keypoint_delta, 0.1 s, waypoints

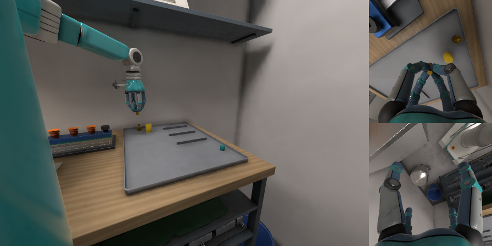R 400 74 7, 0 100 0, -64 0 77, 126, tips 0 -73 123, 72 0 123, 0 72 123, -72 0 123. L -215 104 627, 2 100 1, -62 1 79, 7, tips 0 9 122, 11 0 123, 0 -11 122, -9 0 123. Base. Head 50 15. Camera 1117, 0 26 97, 100 0 0

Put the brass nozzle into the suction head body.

R501500499499499501499499501t500500500i500500500m500500500 L430503470503500490500499505t500491495i485500492m500514492r516500491 E499500
